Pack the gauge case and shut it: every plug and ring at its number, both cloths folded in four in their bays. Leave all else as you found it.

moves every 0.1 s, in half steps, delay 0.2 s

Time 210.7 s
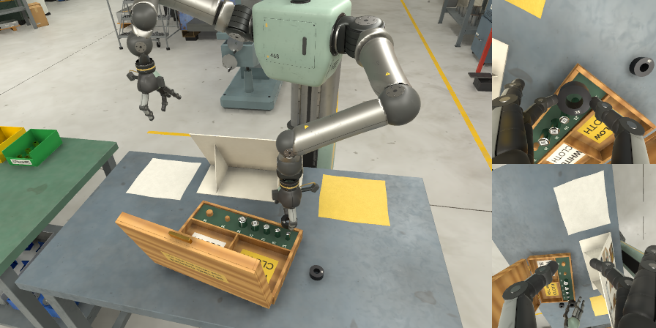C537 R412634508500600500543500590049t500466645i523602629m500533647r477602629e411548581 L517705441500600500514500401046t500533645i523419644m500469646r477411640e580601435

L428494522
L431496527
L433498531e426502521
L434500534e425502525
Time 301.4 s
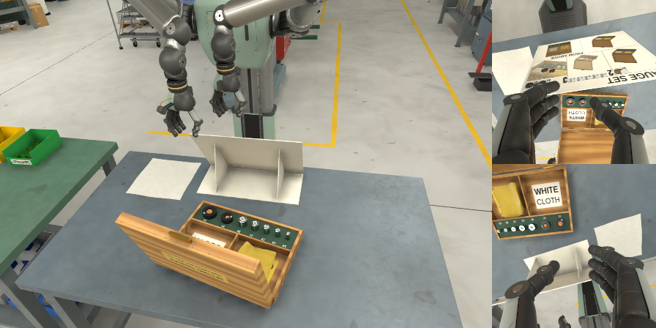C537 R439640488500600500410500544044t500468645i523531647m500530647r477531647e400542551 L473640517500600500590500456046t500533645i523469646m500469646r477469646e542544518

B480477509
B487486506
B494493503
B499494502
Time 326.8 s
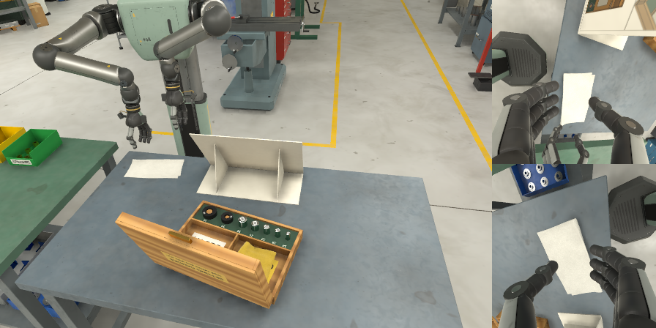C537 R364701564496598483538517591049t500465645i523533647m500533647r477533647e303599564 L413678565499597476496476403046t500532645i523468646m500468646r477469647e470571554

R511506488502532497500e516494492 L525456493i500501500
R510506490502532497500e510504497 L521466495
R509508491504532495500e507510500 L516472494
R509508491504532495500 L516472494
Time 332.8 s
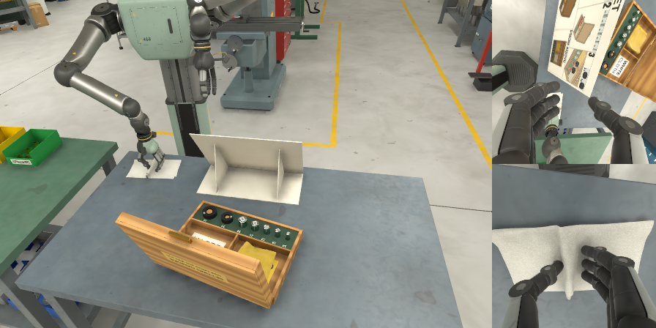C537 R378725550502600500600498494026t500475645i523519647m500519647r477517647e314617565 L453633537499597476496476403044t500531645i523470646m500470646r477470647e516549589

Rt500504501i500495500m500495500r500494500
R498506503t500504501i500495500m500495500r500494500
Rt500504501i500495500m500495500r500494500
Rt500505500i500495500m500495500r500494500
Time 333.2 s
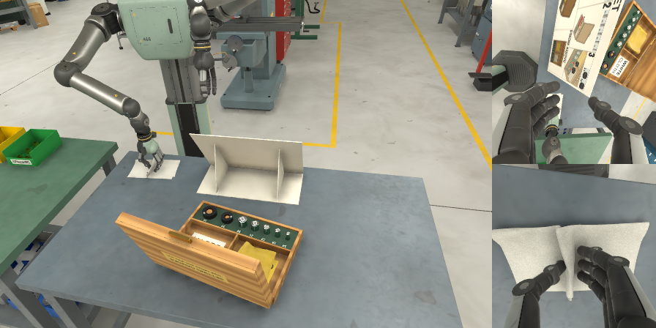C537 R378725550502600500600498494016t500480645i523513647m500513647r477510647e314617565 L453633537499597476496476403044t500531645i523470646m500470646r477470647e516549589

Rt500505500i500495500m500495500r500494500
Rt500505500i500494500m500495500r500495500
Rt500505500i500495500m500495500
R496506505i500495500m500495500
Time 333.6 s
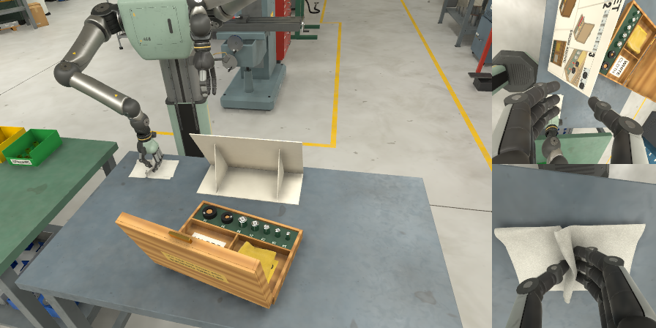C537 R378725550502600499600498494003t500485645i523507647m500506647r477503647e314617565 L453633537499597476496476403044t500531645i523470646m500470646r477470647e516549589

Rt500501499i500499499m500498499r500498499
Rt500505498i500498498m500496498r500497498
Rt500508497i500497498m500494497r500495498
Rt500508497
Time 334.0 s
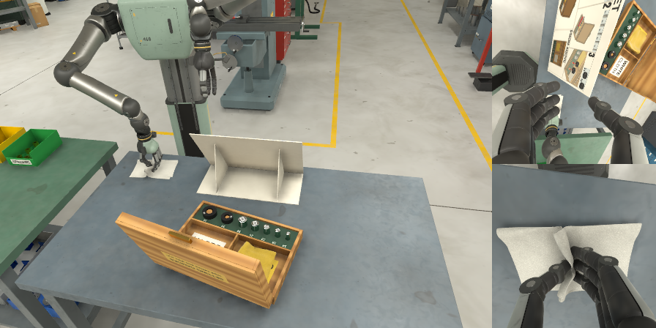C537 R379725550503600499600497494001t500487645i523502647m500505647r477501647e314617566 L453633537499597476496476403044t500531645i523470646m500470646r477470647e516549589

hold
hold
hold
hold
hold
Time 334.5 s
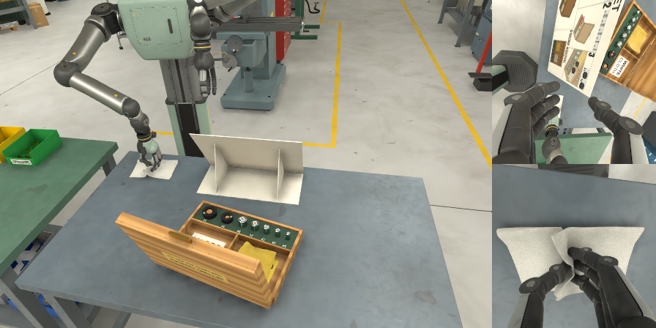C537 R378725550503600500600497494000t500488644i523500645m500506647r477496645e314617566 L453633537499597476496476403044t500531645i523470646m500470646r477470647e516549589

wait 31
R498504503
R498502503t500508497i500499500
Rr500499499
hold
hold
hold
Rt500508497
hold
hold
hold
hold
R498496503
R498490503
R498482503
R498474503
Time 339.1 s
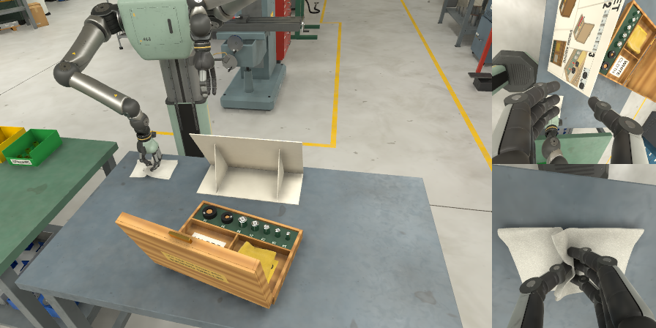C537 R378724550503600500600497494000t500488644i523499645m500506647r477496645e313617566 L453633537499597476496476403044t500531645i523470646m500470646r477470647e516549589

R498468503
R499462502
R499456502
R499454502
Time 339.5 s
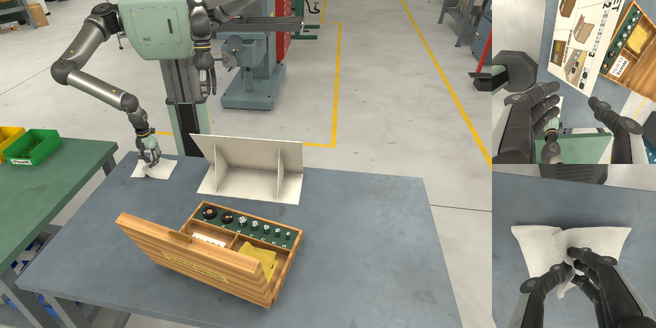C537 R378719550503600500600497494000t500488644i523499645m500506647r477496645e312615565 L453633537499597476496476403044t500531645i523470646m500470646r477470647e516549589

R500452503
R499450504e499468492
R499450502m500492497e501456488
R498452503e501450488
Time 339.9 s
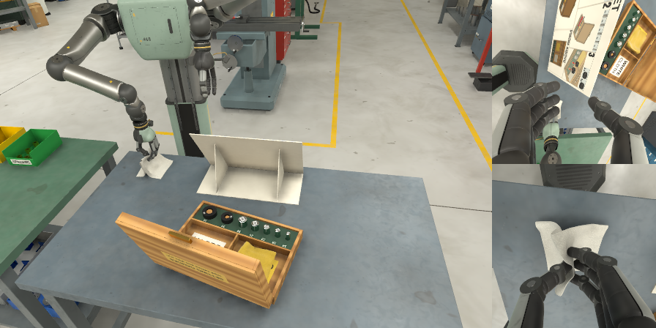C537 R378709550503600500600497494000t500488644i523499645m500506647r477496645e310610564 L453633537499597476496476403044t500531645i523470646m500470646r477470647e516549589

R499448502e501452491
R498444499e501448491
R495428496e499428492 Le496496499
R491410496e495408496 Le496496499
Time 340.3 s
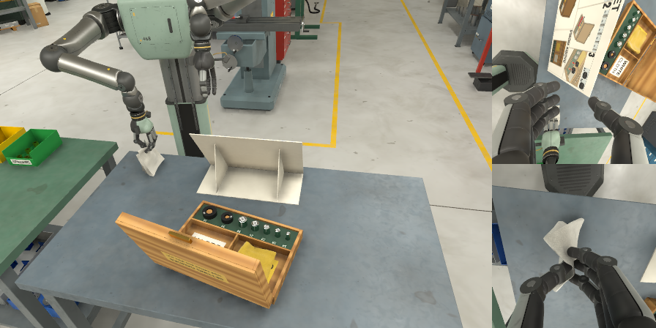C537 R378696550503600499600497494000t500489644i523499645m500506647r477496644e310597562 L453633537499597476496476403044t500531645i523470646m500470646r477470647e516549589

R481414489e488416503
R472432485502502501500e481432509
R467440481e483436513
R464442479e478448516
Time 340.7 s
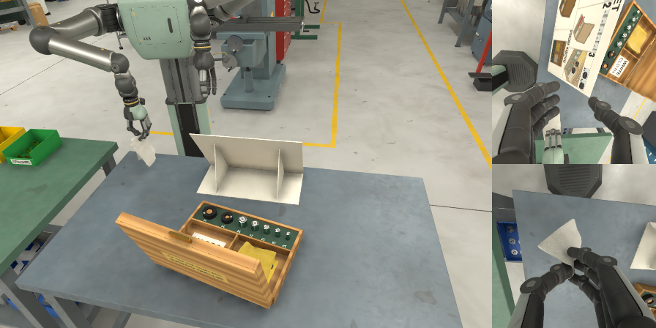C537 R376680548503600499600497494000t500489644i523499645m500506647r477496644e308583561 L453633537499597476496476403044t500531645i523470646m500470646r477470647e516548589

R464442479e477452518
R464444481502502501500e484446518
R464446481e486448519
R465448480
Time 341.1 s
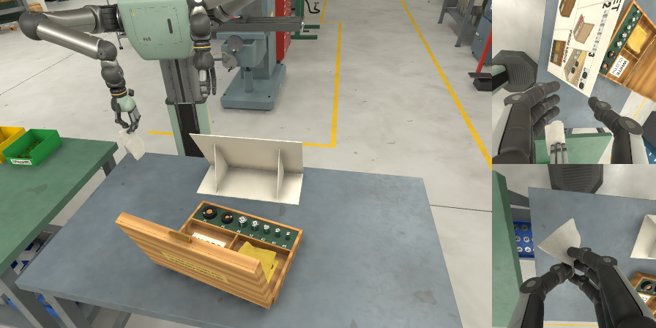C537 R368668543502600500600498493000t500489644i523499645m500506647r477496644e303570565 L453633536499597476496476403044t500531645i523470646m500470646r477470647e516548590

R465446480
R464442479e486458522
R465444480500502503500e495448524
R465444480e498456520
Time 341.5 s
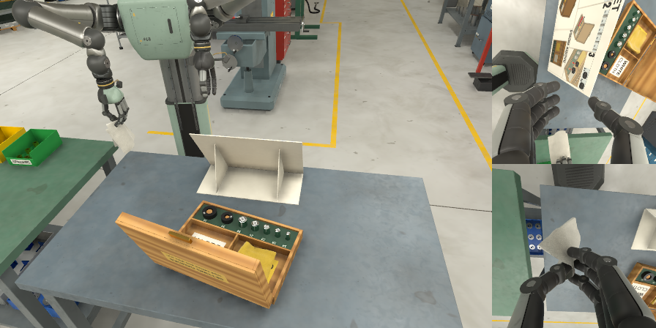C537 R361657538502600500600498493000t500489644i523499645m500506647r477496644e298561570 L453633537499597476496476403044t500531645i523470646m500470646r477470647e516549590

R468446479e493470517
R466444478e498464520
R466444478e504454522
R466444478499502502500e505460521
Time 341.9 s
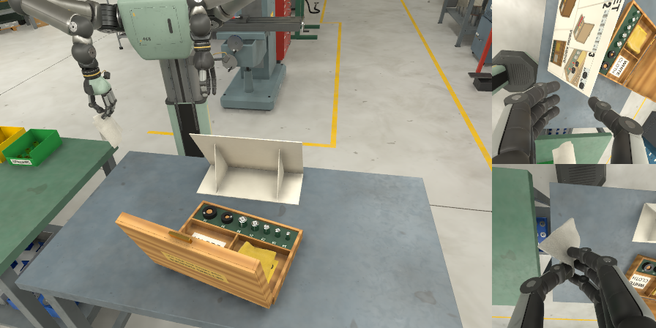C537 R352643532501600501600499492000t500489644i523499645m500506647r477496644e296549576 L453633537499597476496476403044t500531645i523470646m500470646r477470647e516549590

R465446480e504472515
R465446480502502501500e505478514
R468448479e511470515
R472454485e516464516
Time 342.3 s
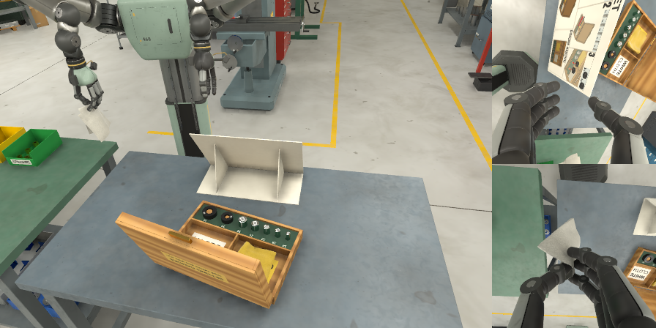C537 R345631527501600501600500490000t500489644i523499645m500506647r477496644e296542581 L453633537499597476496476403044t500531645i523470646m500470646r477470647e516549590

R478464489499500502500e513474512
R485478497e506488505
R493490500
hold
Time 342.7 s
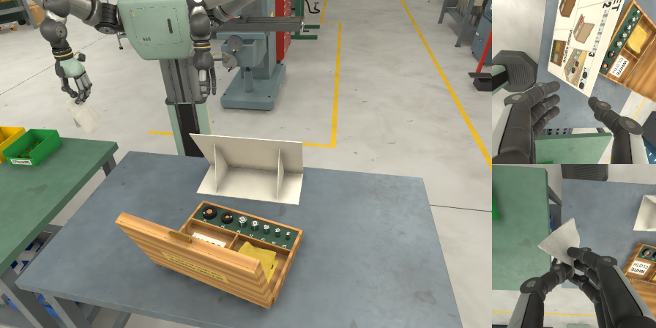C537 R341624524500600501600500490000t500489644i523499645m500506647r477496644e297537584 L453633537499597476496476403044t500531645i523470646m500470646r477470647e516549590

hold
hold
R499498504
hold
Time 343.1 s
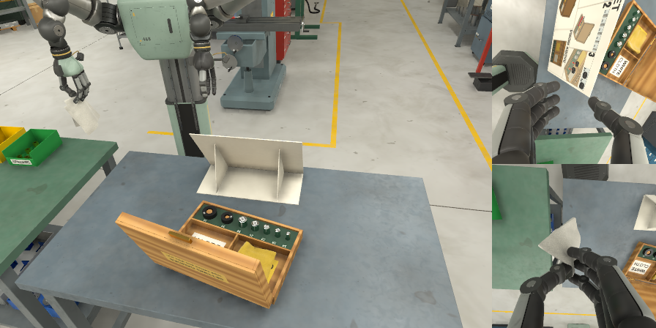C537 R340623524500600501600500490000t500489644i523499645m500506647r477496644e297536584 L453633537499597476496476403044t500531645i523470646m500470646r477470647e516548590

hold
hold
hold
hold
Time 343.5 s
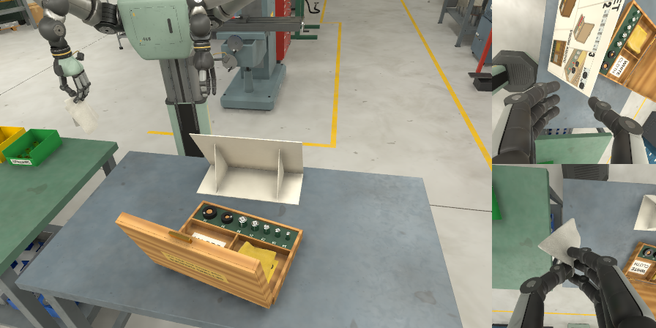C537 R340623524500600501600500490000t500489644i523499645m500506647r477496644e297536584 L453633537499597476496476403044t500531645i523470646m500470646r477470647e516548590

hold
hold
hold
hold
